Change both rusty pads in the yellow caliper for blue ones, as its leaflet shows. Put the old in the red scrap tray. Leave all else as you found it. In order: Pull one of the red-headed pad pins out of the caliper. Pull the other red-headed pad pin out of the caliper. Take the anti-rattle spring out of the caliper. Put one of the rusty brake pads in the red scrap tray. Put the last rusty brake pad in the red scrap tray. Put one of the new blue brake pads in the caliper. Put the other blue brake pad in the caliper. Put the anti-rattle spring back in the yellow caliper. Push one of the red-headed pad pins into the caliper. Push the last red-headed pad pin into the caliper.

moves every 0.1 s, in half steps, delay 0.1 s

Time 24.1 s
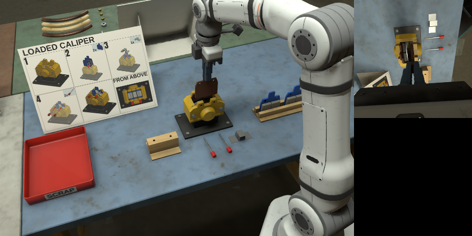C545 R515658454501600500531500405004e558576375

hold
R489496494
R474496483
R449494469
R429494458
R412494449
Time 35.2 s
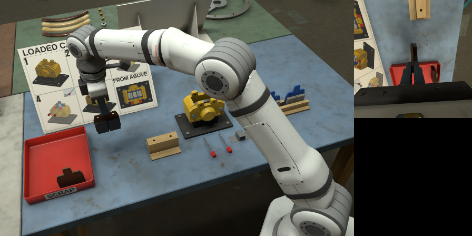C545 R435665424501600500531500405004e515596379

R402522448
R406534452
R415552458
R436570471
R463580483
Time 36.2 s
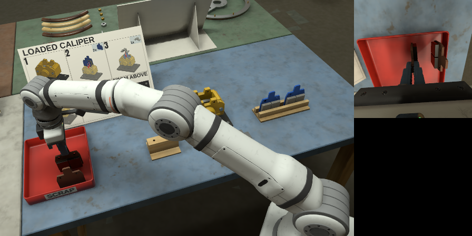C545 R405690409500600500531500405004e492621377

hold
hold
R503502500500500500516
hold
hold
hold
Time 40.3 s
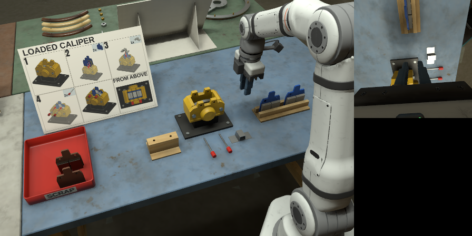C545 R549676459499600500531500405020e567576378

R596518536
R581514529
R557510520
R530504510
R513502504
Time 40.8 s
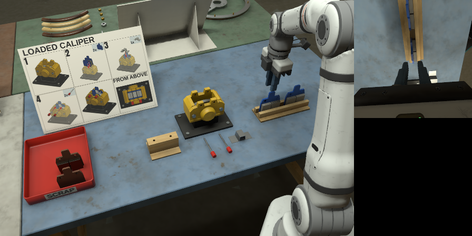C545 R571680468500600500531500405020e573578385

hold
hold
hold
R500508500
R500520500
R500536500
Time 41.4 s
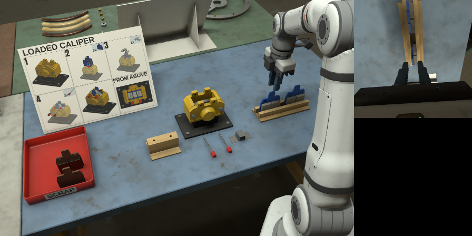C545 R573681468500600500531500405020e573579386

R500544500
R500538500
R499528501
hold
R500504500
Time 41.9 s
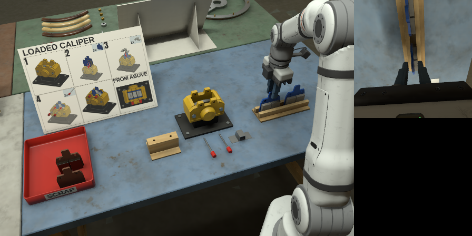C545 R573690468500600500531500405020e573581390

hold
R500500500500500500480
hold
R500500500
hold
hold
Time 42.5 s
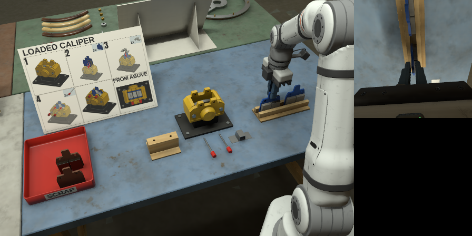C545 R573690468500600500531500405005e573581390

hold
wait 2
R500486500
R500470500
R500444500
R500428500
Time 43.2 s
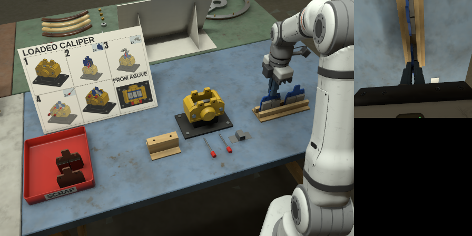C545 R573687468500600500531500405004e573580389

R500436500
R500456500
R500478500
hold
hold
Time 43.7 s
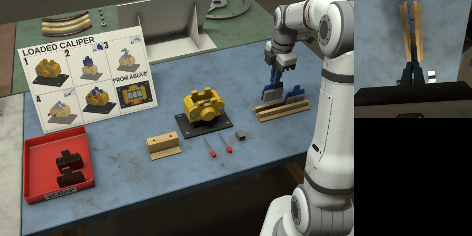C545 R573675468500600500531500405004e573578384

hold
R490490499
R476480499
R455462497
R435448495
R419436493
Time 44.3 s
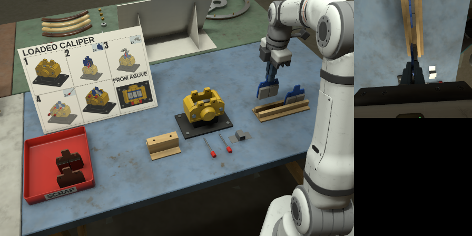C545 R567670468500600500531500405004e572577382

R411434490
R404440489
R400448488
R394460488
R388474488
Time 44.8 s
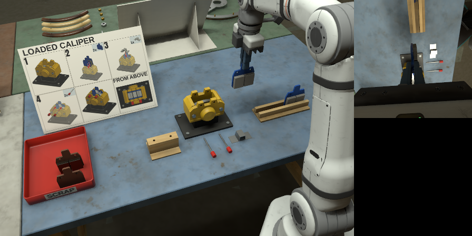C545 R543655465501600500531500405004e566576377

R387486489
R392496492
R411508493
R434518493
R459524496
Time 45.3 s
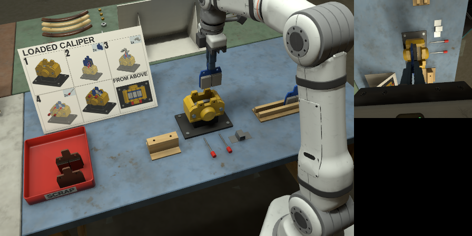C545 R517654462501600500531500405004e557578380

R476524499
R492516500
R497506500
hold
hold
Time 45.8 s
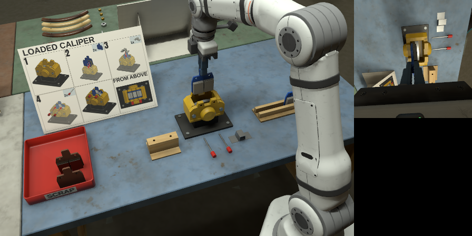C545 R512659462500600500531500405004e555579382

R500506500
R500516500
R500530503
R499538504
R500546503
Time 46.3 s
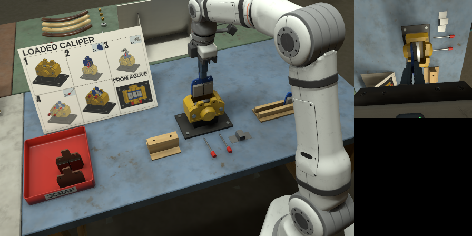C545 R512663462500600500531500405004e554580383

R500548503501500501500
R501546501
R500540500
R500530500
R500520500
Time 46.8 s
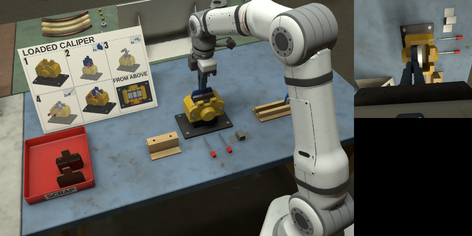C545 R512675463499600501531501405004e553581386

R501508499
hold
hold
R500498500
R500500500500500500516
hold
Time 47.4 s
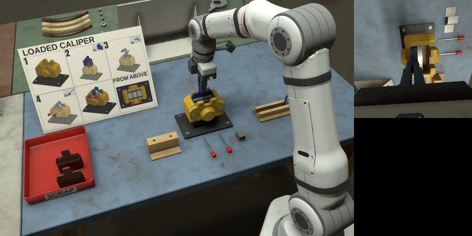C545 R512677463499600501531501405004e552582387

hold
hold
R500498500
R500488500
R503476500
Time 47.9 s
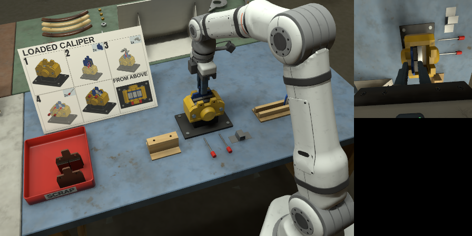C545 R512677463499600501531501405020e552582387

R506458500
R511448500
R535458504
R564476510
R586496515
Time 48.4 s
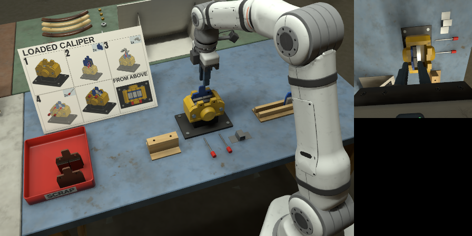C545 R515668463499600501531501405020e555580384

R596508517
R603516518
R609520518
R609520515
R608522514500500497500
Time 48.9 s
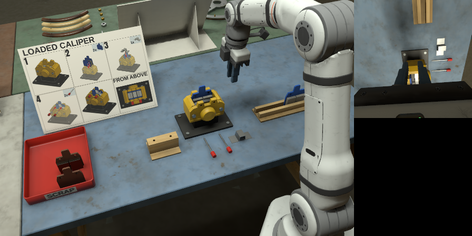C545 R539670468499600501531501405020e563578383

R605522514
R606524515
R606522515
R608518517
R605518517
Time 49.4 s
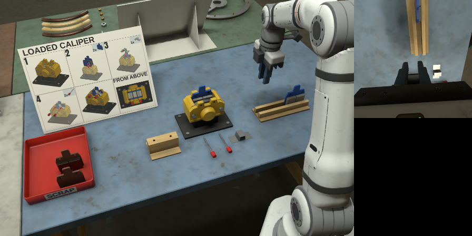C545 R567675471500600500531500405020e571579386

R602518517
R595518512499500499500
R585514511
R564510507
R538506504
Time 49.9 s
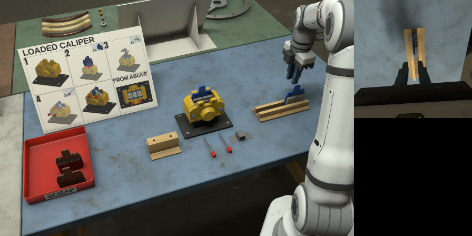C545 R592680475500600500531500405020e580582392

R517502503
hold
hold
hold
R500508500
R499520499
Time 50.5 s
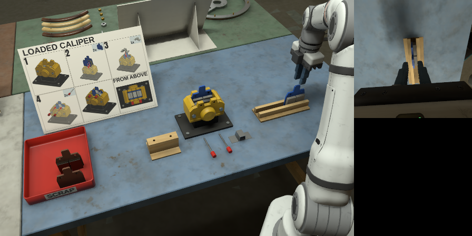C545 R597681476500600500531500405020e582583393

R499536499
R497542500
R497538500
R497526500
R497512500
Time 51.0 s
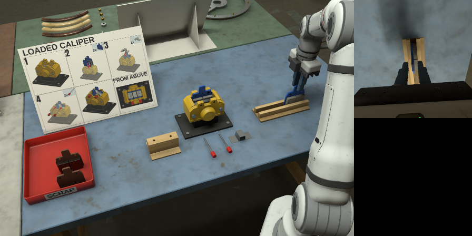C545 R597689476500600500531500405020e582584396

R500504500
hold
R500500500500502500480
hold
hold
hold
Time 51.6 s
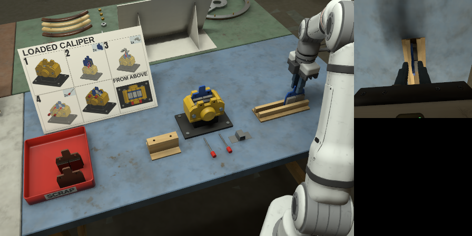C545 R596691476500600500530500405019e582585397

hold
hold
hold
hold
R501486499
R501470499
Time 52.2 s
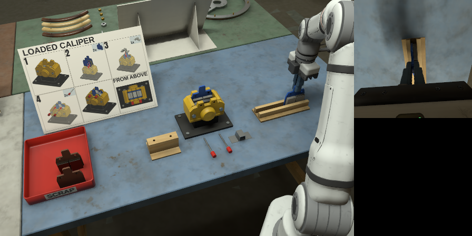C545 R596690476500600500530500405004e582585397

R503444500
R501426499
R503432500
R501454501
R501480501
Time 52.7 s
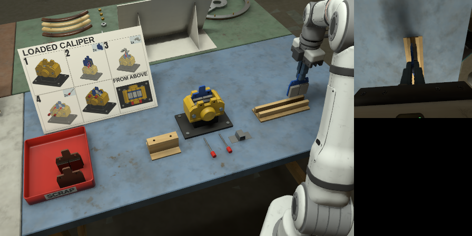C545 R597677476500600500530500405004e581582392

hold
hold
hold
R493496499500506500500
R484492496500516500500
R473486493500534500500
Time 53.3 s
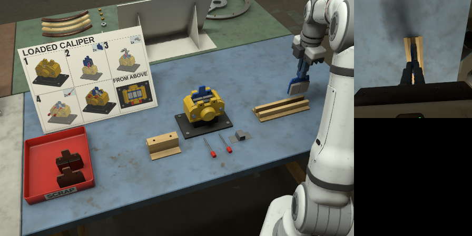C545 R597675476500600500529500404004e581582391

R462482490500548500500
R453476487500562500500
R446472486500568500500
R443470486500572500500
R443470486500574500500
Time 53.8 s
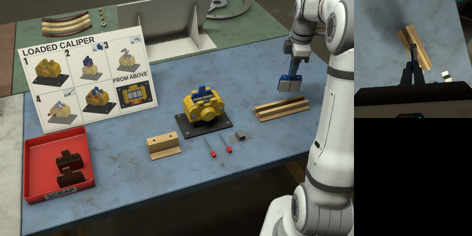C545 R587671473500600500485500401004e577579387

R443472486500574500500
R443472486499574501500
R442472488500574500500
R443472486500574500500
R446472483500574500500
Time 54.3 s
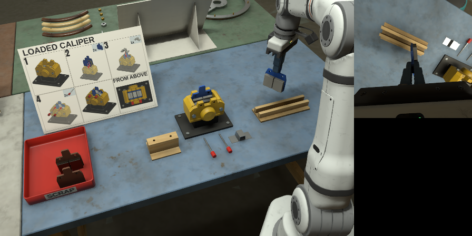C545 R572664470501600500428500431004e573577381

R448470482501574501500
R445470482501574501500
R442470482500574500500
R442476485499574501500
R441480486499574501500
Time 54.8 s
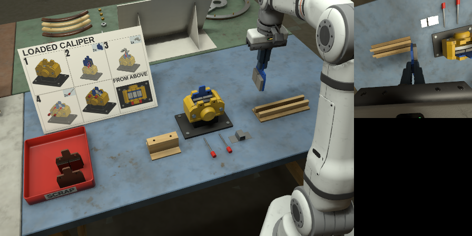C545 R558657465501600500401501490004e569575376

R438482486500574500500
R432482483500574500500
R429484480501574501500
R426486481501574501500
R419490479500574500500
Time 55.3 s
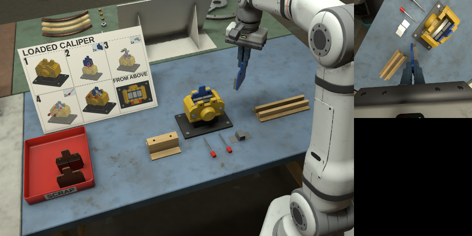C545 R541653461500600500415501553004e566575374

R415494481500572500500
R419498482500566500500
R429502480500558503500
R446514486500540503500
R463526489500522500500
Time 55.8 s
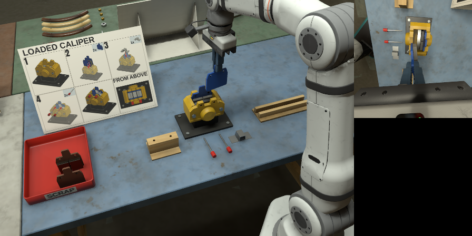C545 R521652456500600500460500591004e560575374

R477532494500510500500
R484528496
hold
R499504499
hold
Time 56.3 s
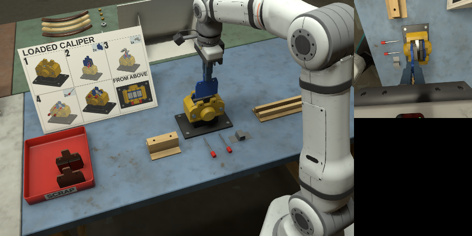C545 R515658454500600500470500595004e558576375

hold
R500506500
R500518500
R501532499
R501540499
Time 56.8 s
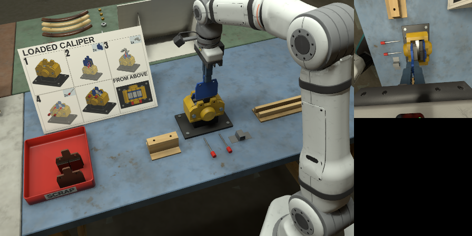C545 R515660454500600500469500595004e558576376

R503546497499500499500
R503548497
R503548500
R504544501
R503532500
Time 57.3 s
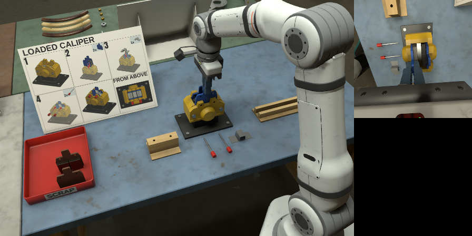C545 R515672454500600499469501595004e556578379

R504522499
R503510500
R503502500
hold
hold
R503500500499500499516
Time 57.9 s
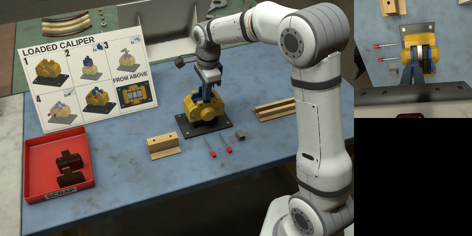C545 R515678454500600499470501595004e555579381

hold
hold
hold
hold
R500500500
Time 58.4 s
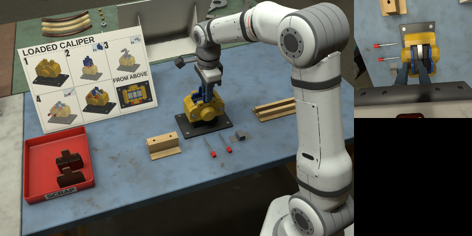C545 R515678454501600499470502595020e555579381

R500494500
R499484499
R499468499
R501452499501498501500
R511450494500488500500
R524460487500472500500
